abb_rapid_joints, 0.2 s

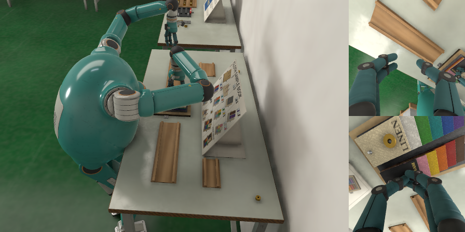R joints 105 22 -68 98 86 -95 -39, 381 93 910, 0 1 -100, -73 68 0, 0, tips 0 -3 143, 12 4 145, -12 1 145. L joints 80 89 -35 102 -79 109 -46, 450 380 1042, 0 0 -100, 13 -99 0, 40, tips 0 29 145, 12 -28 146, -12 -28 146. Torso joints 431. Base. Camera -58 -1113 1813, 26 72 -64, 94 -33 1
T_ROB_R: MoveAbsJ [104.7,21.7,-68.1,98.0,86.0,-95.5,-39.3], vmax, fine, tool0;
T_ROB_R: g_MoveTo 0.0;
T_ROB_R: Set_thumb [0.0,-3.4,143.2];
T_ROB_R: Set_index [11.5,4.1,145.1];
T_ROB_R: Set_middle [-11.5,1.3,145.0];
T_ROB_L: MoveAbsJ [79.6,89.2,-35.2,102.2,-78.6,108.7,-45.9], vmax, fine, tool0;
T_ROB_L: g_MoveTo 39.9;
T_ROB_L: Set_thumb [0.0,29.2,145.5];
T_ROB_L: Set_index [11.5,-27.8,146.4];
T_ROB_L: Set_middle [-11.5,-27.8,146.5];
Set_torso [430.7];
Set_base [0.0,0.0,0.0];

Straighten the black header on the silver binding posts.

T_ROB_R: MoveAbsJ [104.7,21.7,-68.1,98.0,85.9,-95.5,-39.4], vmax, fine, tool0;
T_ROB_R: g_MoveTo 16.2;
T_ROB_R: Set_thumb [0.0,-17.5,146.1];
T_ROB_R: Set_index [11.5,16.7,146.6];
T_ROB_R: Set_middle [-11.5,15.4,146.7];
T_ROB_L: MoveAbsJ [79.7,89.1,-35.3,102.1,-78.7,108.7,-46.0], vmax, fine, tool0;
T_ROB_L: g_MoveTo 39.6;
T_ROB_L: Set_thumb [0.0,28.7,146.0];
T_ROB_L: Set_index [11.5,-27.4,146.3];
T_ROB_L: Set_middle [-11.5,-28.0,146.4];
